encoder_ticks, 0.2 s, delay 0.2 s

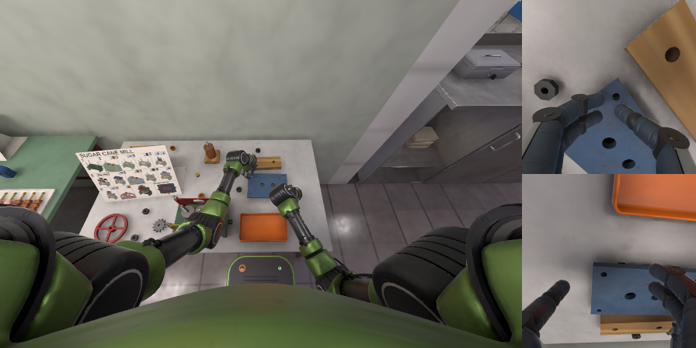R joints -25 -8 100 -41 -87 -69, 457 -132 91, 29 9 -95, -20 98 3, 92, tips 0 -55 146, 12 54 147, -12 54 147. L joints -13 18 67 24 -51 141, 613 61 70, 0 0 -100, 73 -68 0, 11, tips 0 15 145, 12 -13 146, -12 -14 146. Torso joints 705. Base. Head 0 60. Camera 100 0 954, 50 0 -87, 0 -100 0
1761,1955,3191,1577,1055,1261,92,0,-55,146,12,54,147,-12,54,147,1897,2256,2806,2317,1467,3652,11,0,15,145,12,-13,146,-12,-14,146,705,0,0,2048,2047,2730

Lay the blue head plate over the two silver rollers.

1800,2040,3086,1602,1168,899,92,0,-55,145,12,54,147,-12,54,147,1897,2256,2806,2317,1466,3652,11,0,15,145,12,-14,146,-12,-14,146,705,0,0,2048,2048,2730
